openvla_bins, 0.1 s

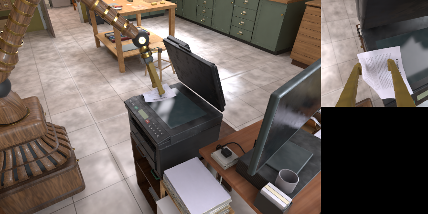R -14 -117 1414, 30 82 48, 32 39 -86, 109. Camera 1585, -3 -81 -59

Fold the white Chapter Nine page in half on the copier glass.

129 129 129 126 123 135 197
